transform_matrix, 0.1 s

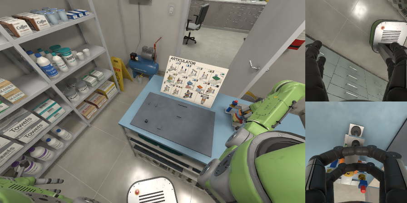R 352 -629 125, 8 -3 -100, 27 96 0, 0, tips 19 -6 129, 18 4 129, -18 5 131, -18 -5 130. L 201 463 86, 0 0 -100, 0 -100 0, 126, tips 18 74 147, 18 -74 147, -18 -74 147, -18 74 147. Base. Head -10 50. Camera 106 -12 701, 63 -11 -77, -17 -98 0
right matrix: -0.959 0.272 0.083 0.352 0.271 0.962 -0.027 -0.629 -0.087 -0.004 -0.996 0.125; gripper: 0.000; thumb: 0.019 -0.006 0.129; index: 0.018 0.004 0.129; middle: -0.018 0.005 0.131; ring: -0.018 -0.005 0.130
left matrix: 1.000 0.000 -0.001 0.201 0.000 -1.000 -0.002 0.463 -0.001 0.002 -1.000 0.086; gripper: 0.126; thumb: 0.018 0.074 0.147; index: 0.018 -0.074 0.147; middle: -0.018 -0.074 0.147; ring: -0.018 0.074 0.147
base: 0.000 0.000 0.000
head: -0.174 0.877

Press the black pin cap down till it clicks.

right matrix: -0.958 0.272 0.085 0.352 0.272 0.962 -0.021 -0.629 -0.088 0.002 -0.996 0.132; thumb: 0.019 0.010 0.117; index: 0.018 -0.021 0.109; middle: -0.018 -0.021 0.109; ring: -0.018 0.021 0.108
left matrix: 1.000 0.000 -0.003 0.202 0.000 -1.000 -0.001 0.461 -0.003 0.001 -1.000 0.087
